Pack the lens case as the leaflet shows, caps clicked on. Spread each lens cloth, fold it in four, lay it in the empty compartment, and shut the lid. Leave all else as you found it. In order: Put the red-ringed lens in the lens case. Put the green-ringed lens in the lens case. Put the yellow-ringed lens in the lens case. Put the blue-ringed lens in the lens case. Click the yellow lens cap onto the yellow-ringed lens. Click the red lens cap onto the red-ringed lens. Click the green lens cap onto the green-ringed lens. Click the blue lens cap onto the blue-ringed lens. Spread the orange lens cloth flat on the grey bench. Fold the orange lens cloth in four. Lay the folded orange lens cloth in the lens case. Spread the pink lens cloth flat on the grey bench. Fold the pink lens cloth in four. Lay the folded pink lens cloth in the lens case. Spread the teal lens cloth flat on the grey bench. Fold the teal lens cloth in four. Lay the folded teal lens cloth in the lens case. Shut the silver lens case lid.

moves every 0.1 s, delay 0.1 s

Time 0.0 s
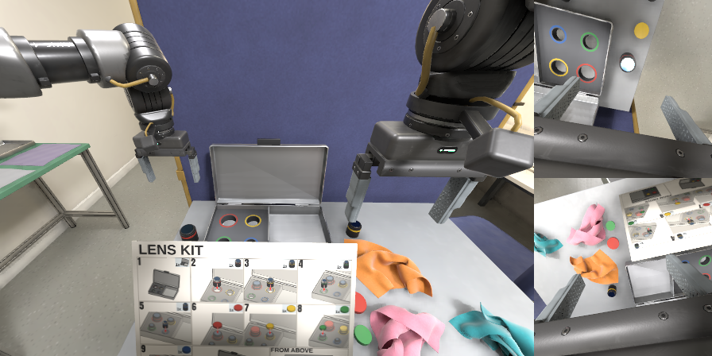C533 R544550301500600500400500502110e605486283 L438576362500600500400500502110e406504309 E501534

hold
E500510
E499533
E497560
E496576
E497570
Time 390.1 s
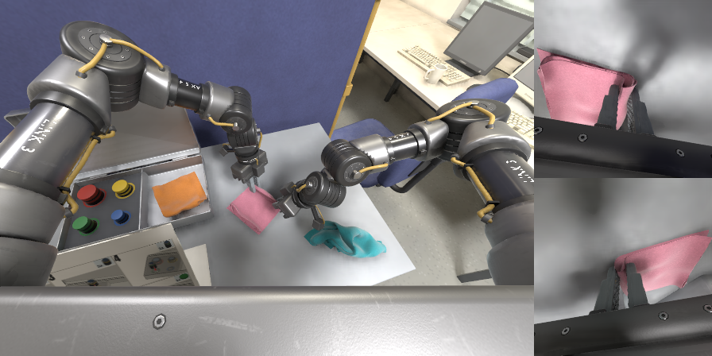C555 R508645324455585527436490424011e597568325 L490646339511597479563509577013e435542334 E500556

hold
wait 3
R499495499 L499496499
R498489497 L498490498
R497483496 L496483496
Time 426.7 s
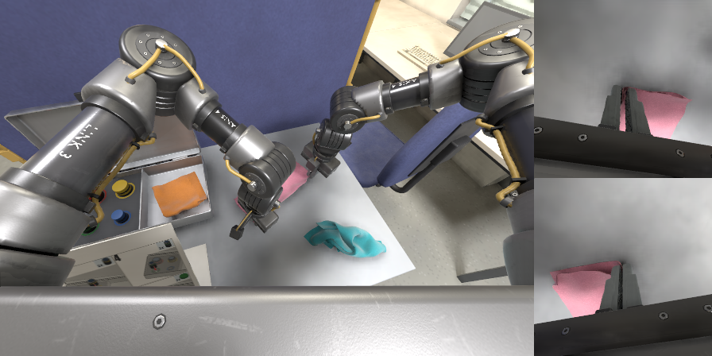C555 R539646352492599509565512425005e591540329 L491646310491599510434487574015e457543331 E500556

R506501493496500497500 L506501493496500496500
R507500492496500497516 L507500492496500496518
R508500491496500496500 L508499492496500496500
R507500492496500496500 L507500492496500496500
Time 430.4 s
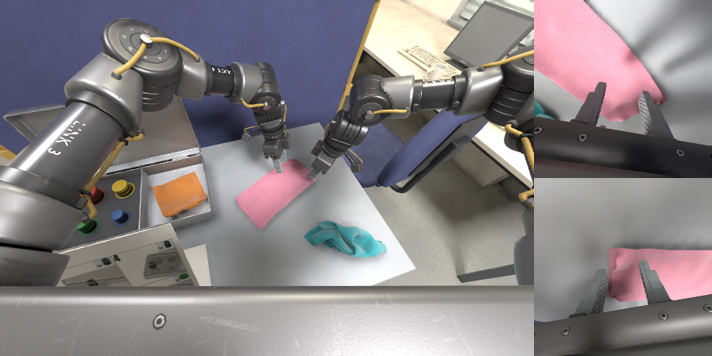C555 R540638350481598510441497419047e605544324 L516637359524596482534509594045e456543331 E500556

R497502503500518503500 L524505529500517495500
R498502502500514503500 L519504523500514495505
R499501501500510502500 L513502515501509497500
L506500508501504498500
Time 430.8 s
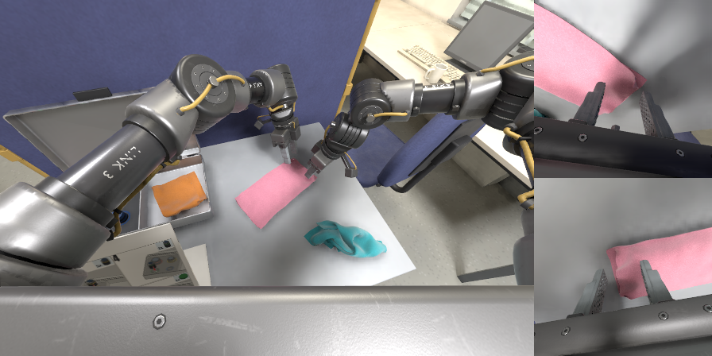C555 R539638351480597514427494432045e606546323 L523638367525594477551507585050e471550326 E500556

L502500503501501499497
hold
R499500500
hold
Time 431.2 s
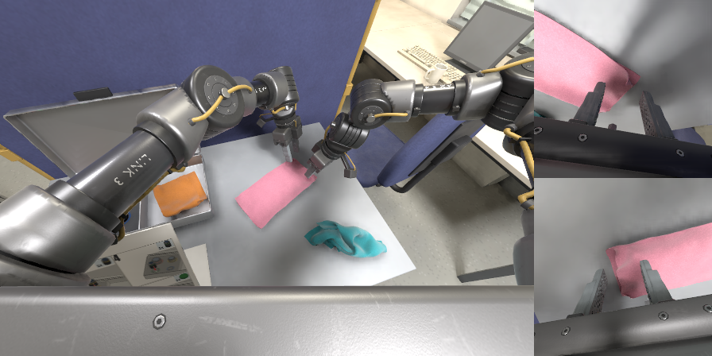C555 R539638351480597514425494434045e606547323 L524638368526594477553506584047e474553325 E500556

hold
hold
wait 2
R501503500501500501504 L501503499
R501507501501500501503 L502507499500500500505
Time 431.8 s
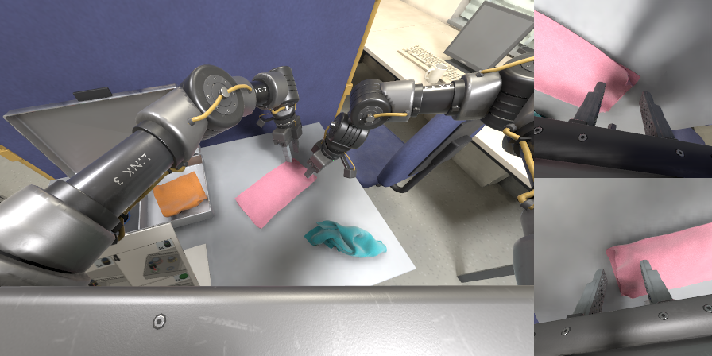C555 R539638351480597514425494434045e606547323 L524638368526594477553506585047e474553325 E500556

R502512501502500502500 L504512498
R501515501503500502500 L505515498500499500500
R501513501 L505513498
R501509501502501501500 L504509498500499500497
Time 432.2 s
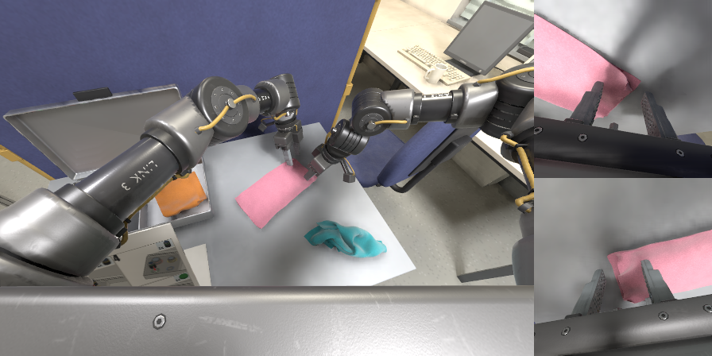C555 R539643351477596517425494434048e608550322 L525643368526594477553506585052e476557324 E500556

R500507501 L502506499
R500507500 L500507499
R500506500 L500506499
R500504500500499500495 L500505500500500500494e497500501
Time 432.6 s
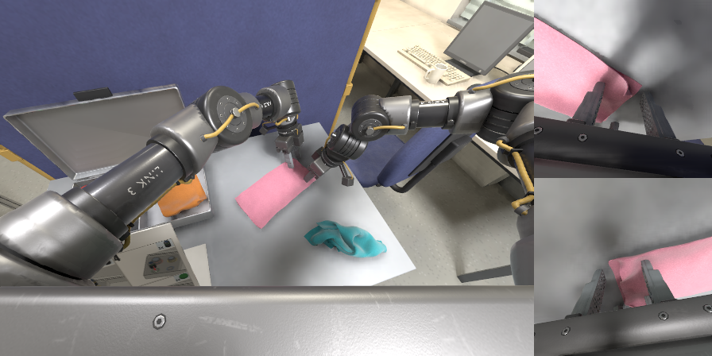C555 R539646352477596518425495434048e609553322 L526646367526594477552506585049e477560323 E500556

R499502499 L499503499e496497502
R498501498499500501489 L498502497500500500493e496497502
R497501498 L497502496499500501500e499499501
R496501497499500501492 L497502496498500501495
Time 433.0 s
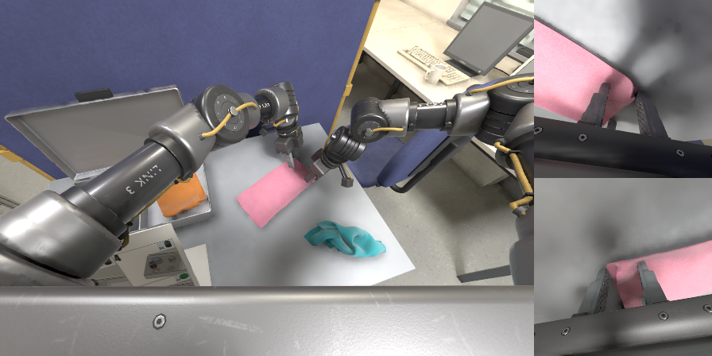C555 R539647352477596518425494434038e608554322 L526647367526594478552505585036e476560323 E500556

R495501496499500502500 L497502496
R495501497498500502494 L498502495498500501494
R496501497 L497502495
R496501497498500502494 L498502495499500501494
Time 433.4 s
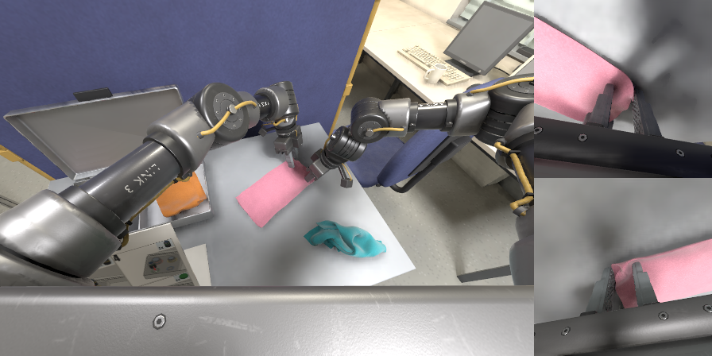C555 R538647351475595517425492434025e609554322 L525646366525594476552508585026e476559324 E500556

R496501497 L498502495
R496501497499500501494e499497501 L498502496499500500495
R496501497e497496502 L497502496
R498501497500499500493e498498501 L497502497500500500495
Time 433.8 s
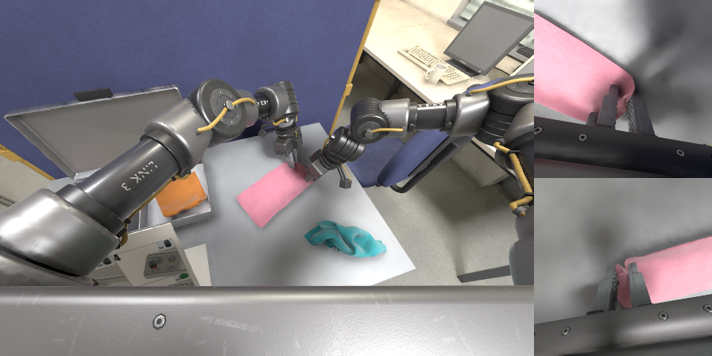C555 R537647350474595516425490434015e608554323 L525647364525594475552509585015e475558324 E500556

R498501498e500501500 L497501497
R498501498 L498501497500500501497
R498501497 L497501497
R498500497499500499493 L497501497
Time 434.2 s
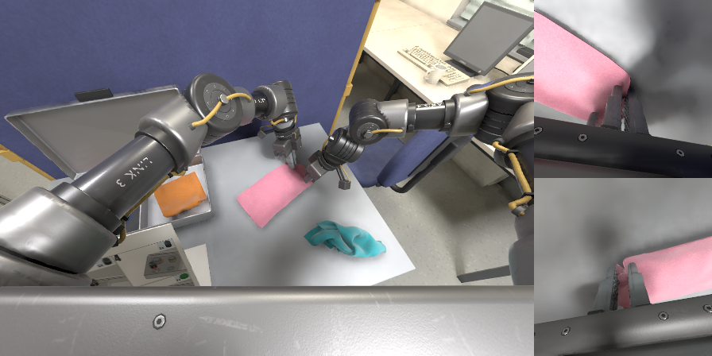C555 R536647349473595516426490434014e608554323 L524647363524594475552509585005e473556325 E500556

R498500498
R498499499 L498499499
R499498500
L500498500
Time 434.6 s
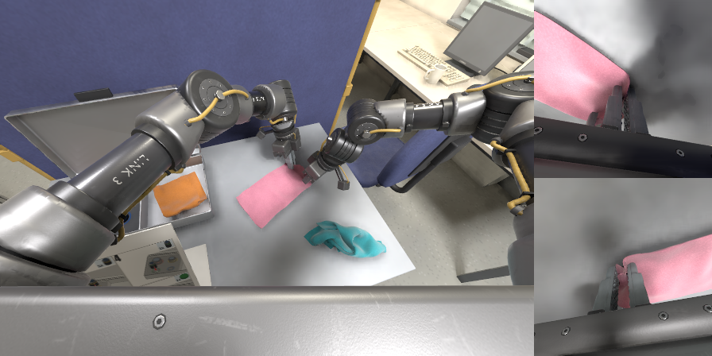C555 R535646348474595515426491434014e607554323 L523646362524594475552509585005e472555326 E500556

hold
L500499499
hold
hold
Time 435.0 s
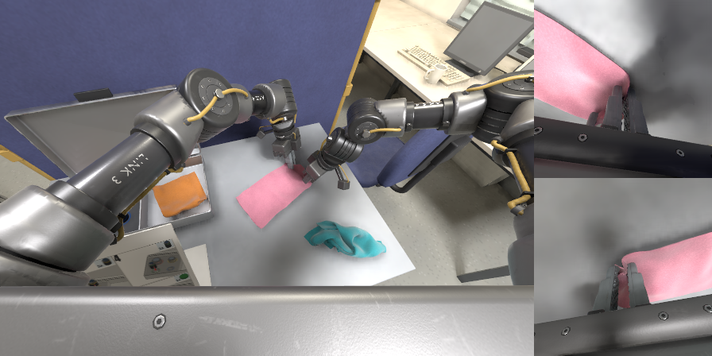C555 R535646348474595515426491434013e607554323 L523646362524594475552509585005e472555326 E500556

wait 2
R499495499500500501500 L499495499
R498490498 L498490498500502500500
R497483496499500502500 L496484497500503499500
R495480494498500502500 L494481494500504499500
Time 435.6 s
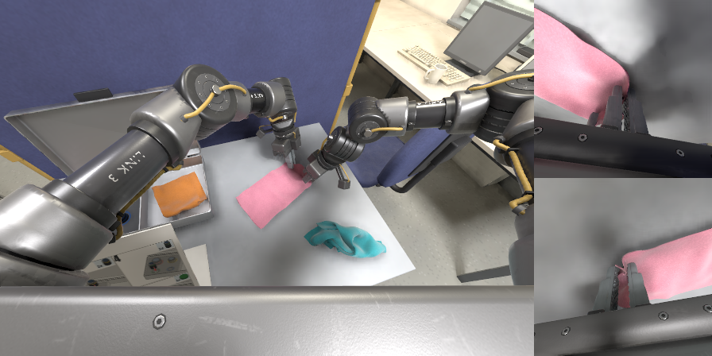C555 R535644348473595515426490434013e608552322 L523644362524594475554509584005e470552327 E500556

R493478493 L492478493500504499500
R491479491 L491479491499504500500
R490480491499499501500 L489480491499504499500
R489482490 L488482490499504499500
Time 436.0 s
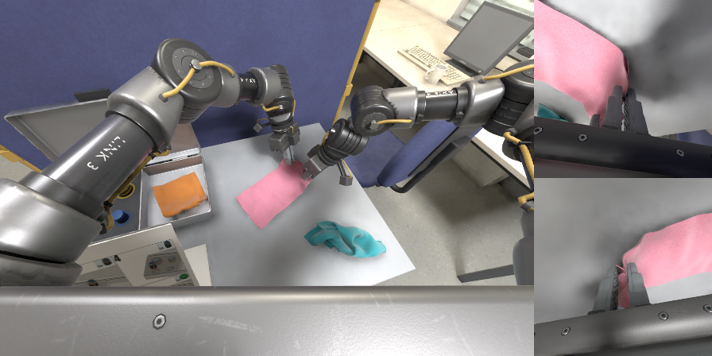C555 R532637345472595514426487434013e608548323 L520637360524594474557508582005e465545329 E500556

R488484489500499499500 L487484489500504498500
R486485488501500497500 L487486487500504498500
R485487487501499497500e479484508 L485487487501504498500
R483489486501499497500 L485488486501504498500
